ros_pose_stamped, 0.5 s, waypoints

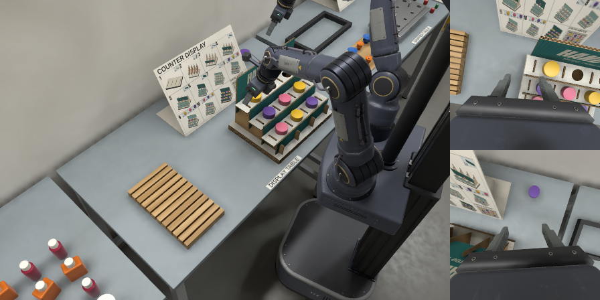R 584 -380 246, 31 4 -95, 7 -100 -2, 72. L 476 58 257, 37 -7 -92, -16 -99 1, 61. Base. Camera 97 983 1183, 29 -56 -78, -89 -46 0
right_pose: {position: {x: 0.5840, y: -0.3798, z: 0.2458}, orientation: {x: -0.987, y: -0.034, z: -0.158, w: 0.014}}
right_gripper: {position: 0.0717}
left_pose: {position: {x: 0.4757, y: 0.0585, z: 0.2567}, orientation: {x: 0.978, y: -0.079, z: 0.193, w: 0.021}}
left_gripper: {position: 0.0607}
base: {forward: 0.0000, left: 0.0000, turn_left: 0.000}

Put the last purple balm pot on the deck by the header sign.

right_pose: {position: {x: 0.7046, y: -0.4131, z: 0.1213}, orientation: {x: -0.970, y: -0.122, z: -0.210, w: 0.029}}
left_pose: {position: {x: 0.4484, y: 0.2411, z: 0.3037}, orientation: {x: 0.991, y: 0.025, z: 0.131, w: 0.000}}
base: {forward: 0.0000, left: -0.0001, turn_left: 0.000}
